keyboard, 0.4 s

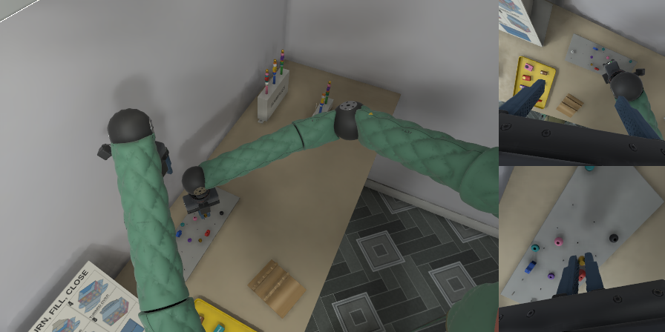R -181 1058 588, 0 100 0, 92 0 38, 11. L -247 702 465, 0 100 0, 33 0 94, 110. Base. Camera 1123, -2 80 60, 100 2 0

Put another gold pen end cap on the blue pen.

R> d51 r15 w49 e1 x3 L> d1
